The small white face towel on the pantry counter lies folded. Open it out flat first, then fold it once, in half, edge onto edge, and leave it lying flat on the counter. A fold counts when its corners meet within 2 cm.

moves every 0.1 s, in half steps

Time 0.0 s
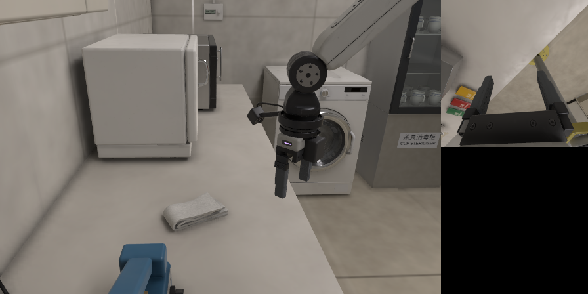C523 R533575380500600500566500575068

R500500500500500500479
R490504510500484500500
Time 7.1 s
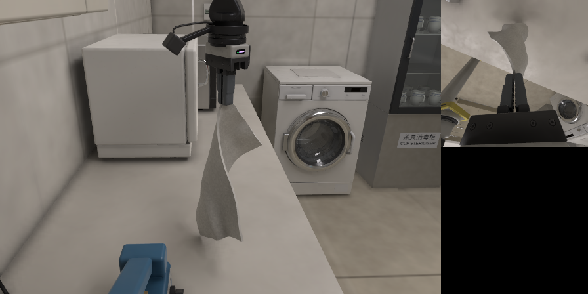C523 R504542394499600500439500579003

R534480400498534499500
R533482397500532500500
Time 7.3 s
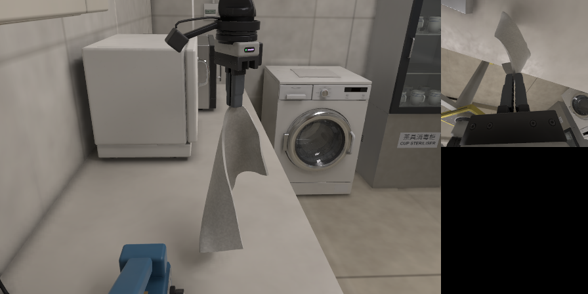C523 R507540384500600500449500586003

R533484397500532500500
R532484399500532500500
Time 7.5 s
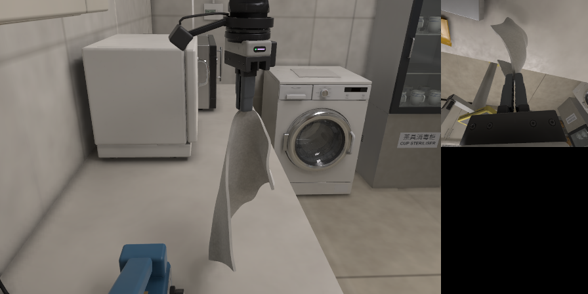C523 R511538373499600500460499591003

R529484404498530499500
R525486420498526499500
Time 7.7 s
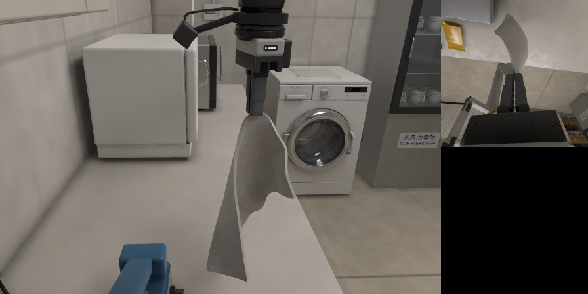C523 R514537363500600500469500595003

R519490440498520499500
R511494467500512500500
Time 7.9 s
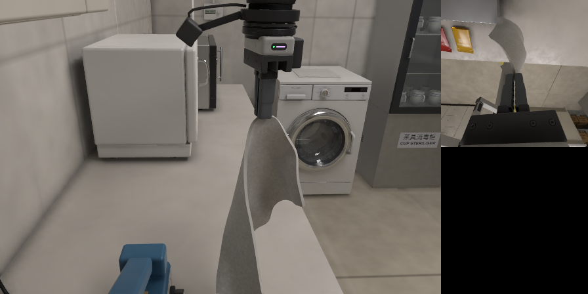C523 R515536359500600500475500597003

R504498488
hold
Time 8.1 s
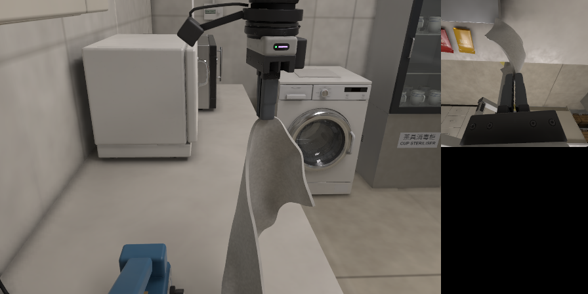C523 R516536357500600500477500597003

hold
hold
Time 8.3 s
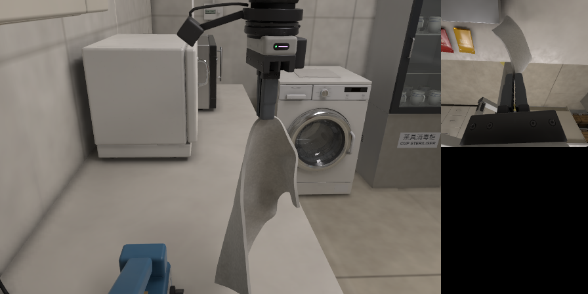C523 R516536357500600500476500597003

hold
hold
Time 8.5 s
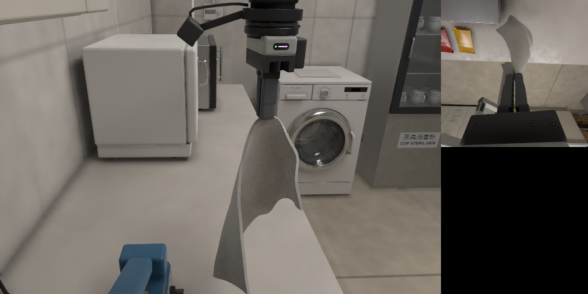C523 R516536357500600500476500597003

hold
hold
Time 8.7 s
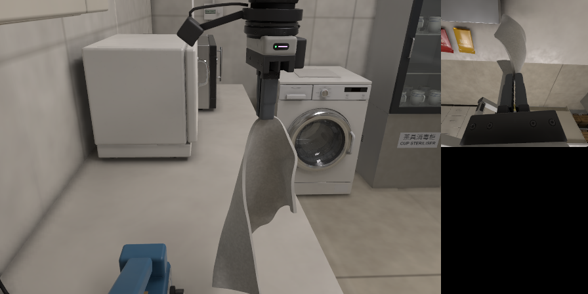C523 R516536357500600500476500597003

hold
hold
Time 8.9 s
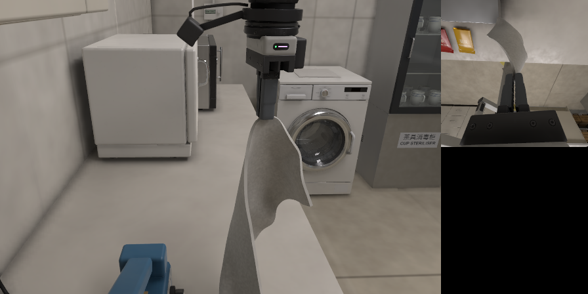C523 R516536357500600500476500597003

hold
hold
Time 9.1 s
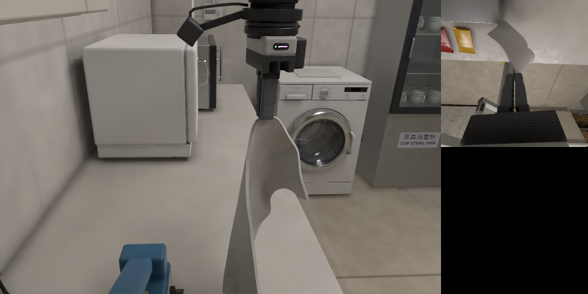C523 R516536357500600500476500597003

hold
hold
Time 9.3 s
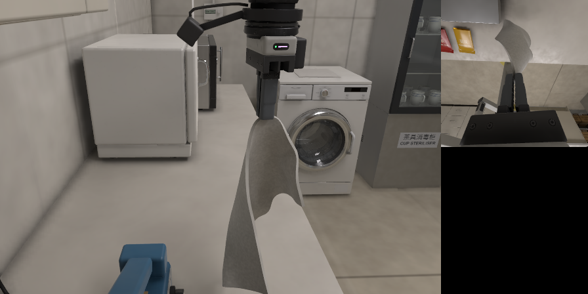C523 R516536357500600500476500597003

hold
hold
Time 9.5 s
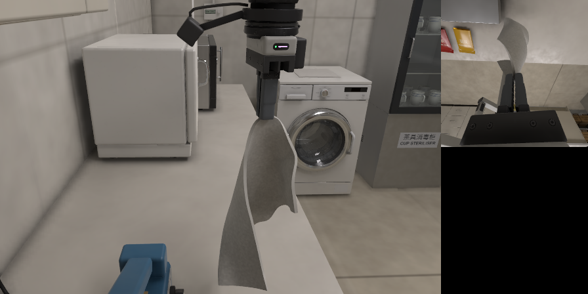C523 R516536357500600500476500597003

hold
hold
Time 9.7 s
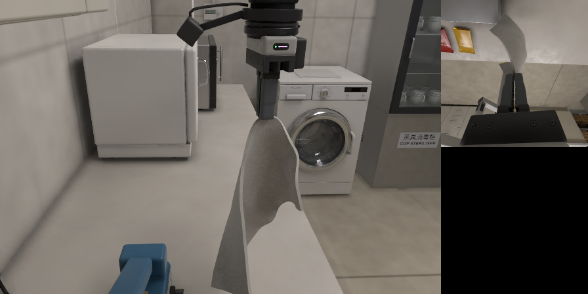C523 R516536357500600500476500597003

hold
hold
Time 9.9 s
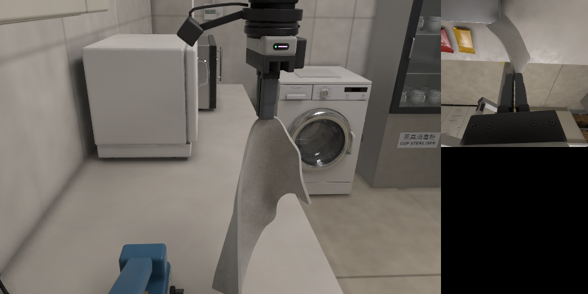C523 R516536357500600500476500597003

hold
hold
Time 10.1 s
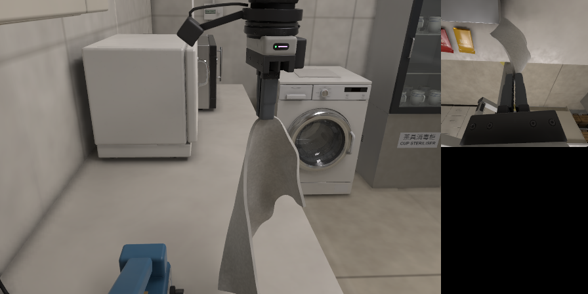C523 R516536357500600500476500597003

hold
hold
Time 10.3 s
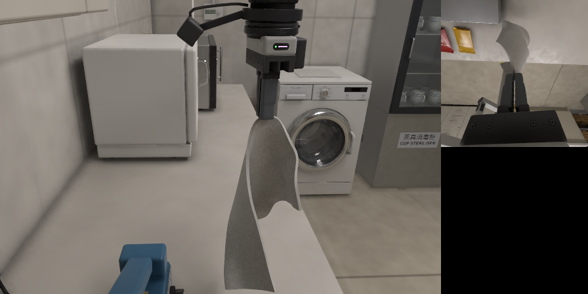C523 R516536357500600500476500597003

hold
hold
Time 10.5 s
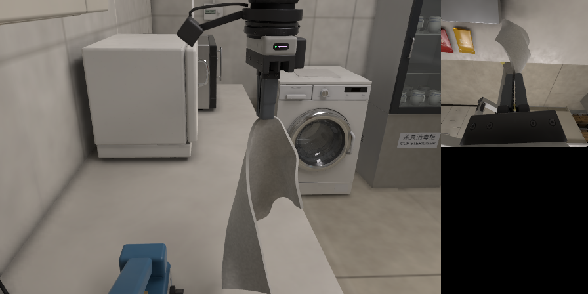C523 R516536357500600500476500597003

hold
hold
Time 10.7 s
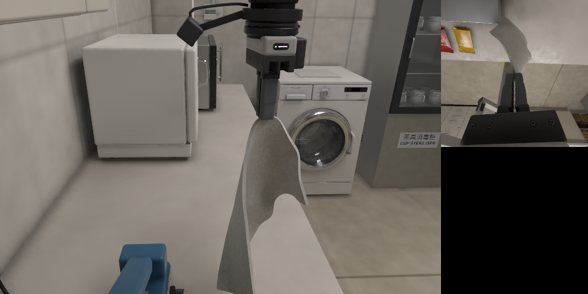C523 R516536357500600500476500597003

hold
hold
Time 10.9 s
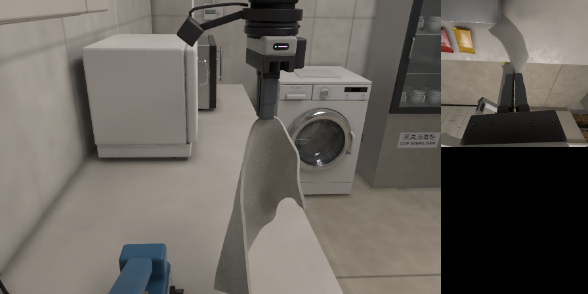C523 R516536357500600500476500597003

hold
hold
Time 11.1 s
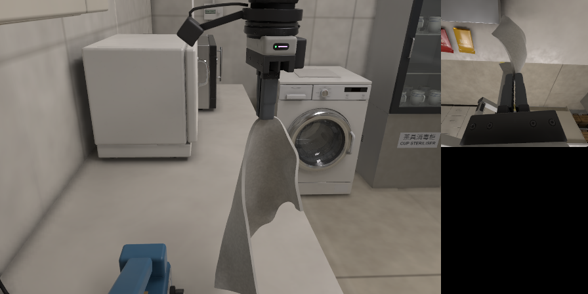C523 R516536357500600500476500597003

hold
hold
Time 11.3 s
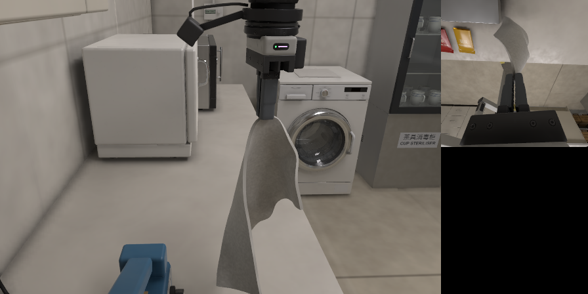C523 R516536357500600500476500597003

hold
hold
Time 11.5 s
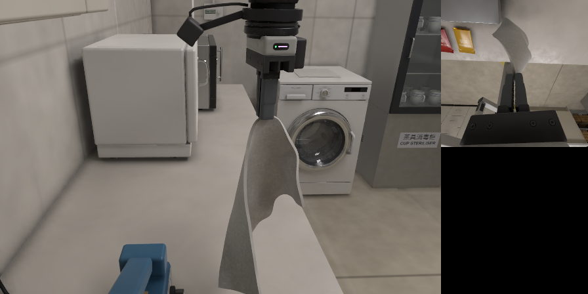C523 R516536357500600500476500597003

hold
hold
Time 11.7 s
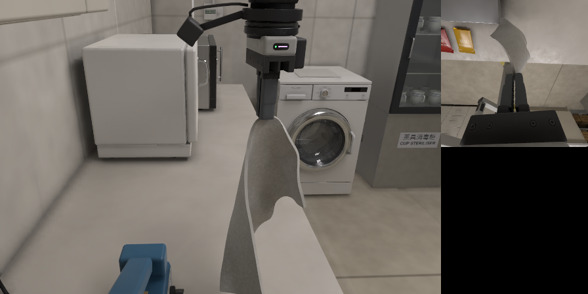C523 R516536357500600500476500597003

hold
hold
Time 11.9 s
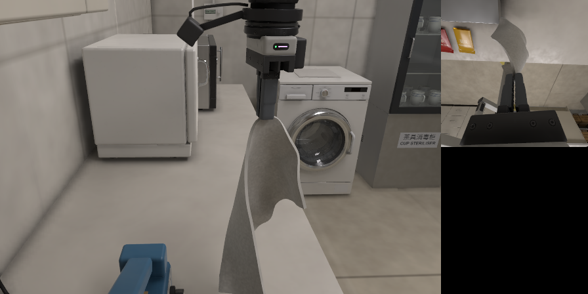C523 R516536357500600500476500597003

hold
hold
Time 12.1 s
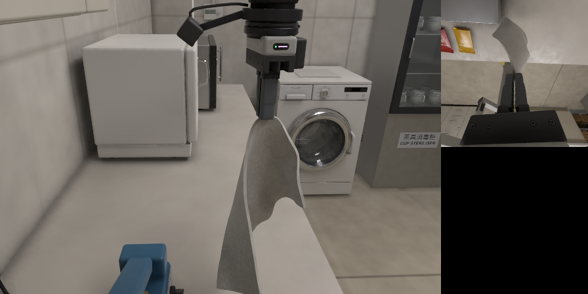C523 R516536357500600500476500597003

hold
hold
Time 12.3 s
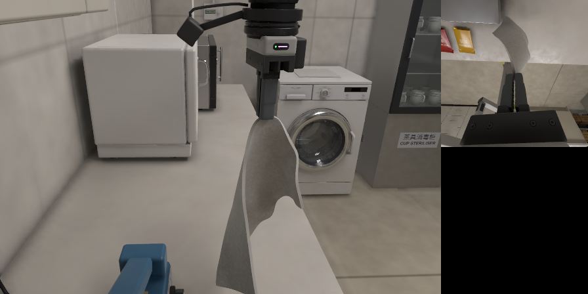C523 R516536357500600500476500597003

hold
hold
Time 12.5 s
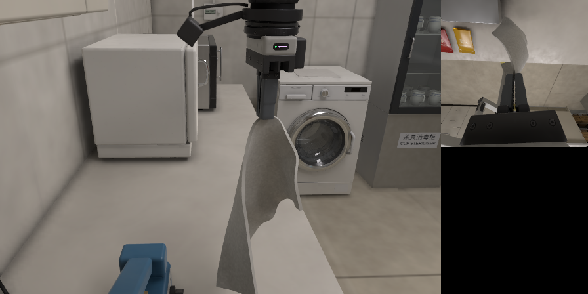C523 R516536357500600500476500597003

hold
hold
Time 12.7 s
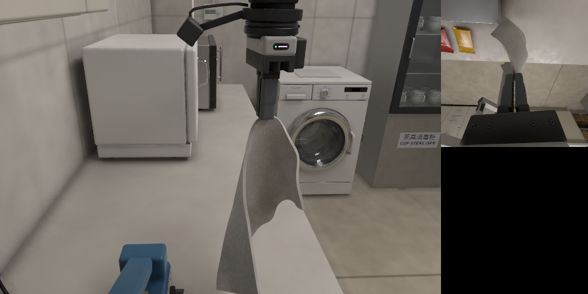C523 R516536357500600500476500597003

hold
hold
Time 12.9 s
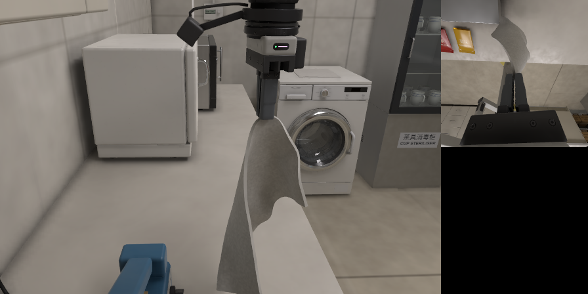C523 R516536357500600500476500597003

hold
hold
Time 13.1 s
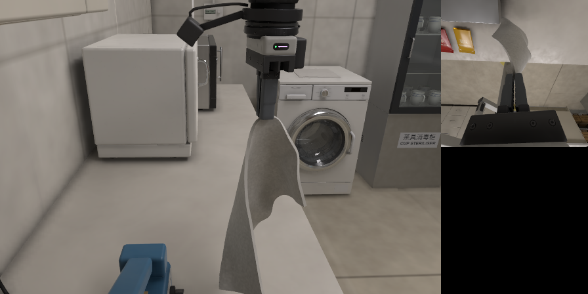C523 R516536357500600500476500597003

hold
hold
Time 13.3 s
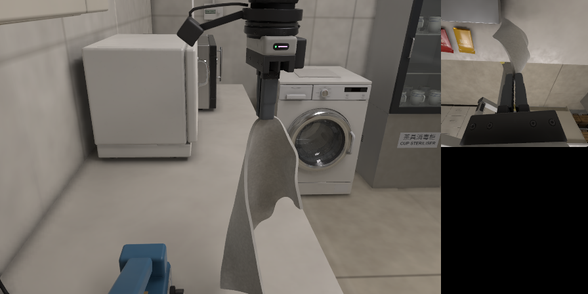C523 R516536357500600500476500597003

hold
hold
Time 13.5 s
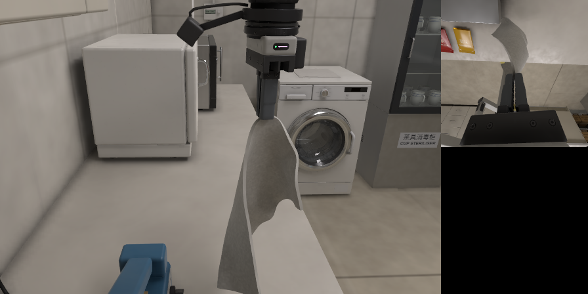C523 R516536357500600500476500597003

hold
hold
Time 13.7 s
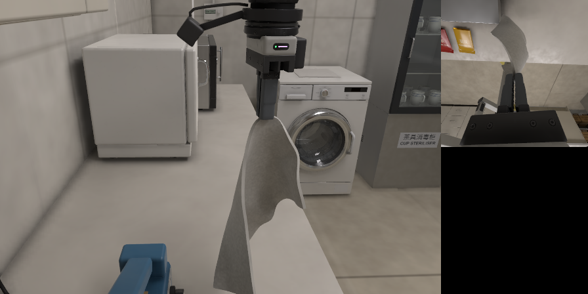C523 R516536357500600500476500597003

hold
hold
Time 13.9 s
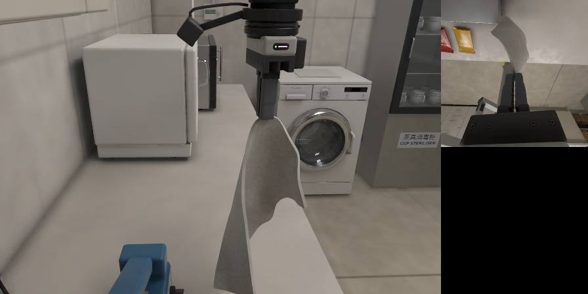C523 R516536357500600500476500597003

hold
hold
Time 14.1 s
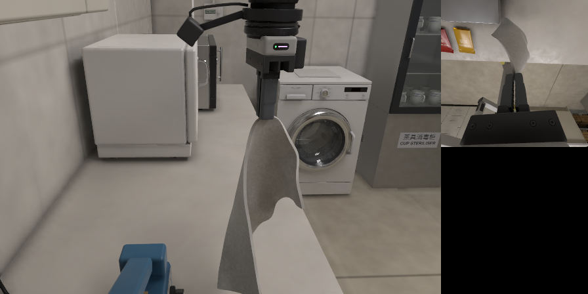C523 R516536357500600500476500597003

hold
hold
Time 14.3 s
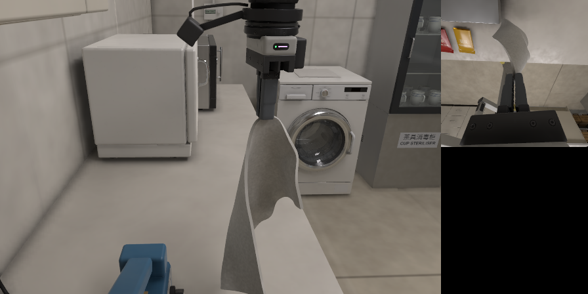C523 R516536357500600500476500597003

hold
hold
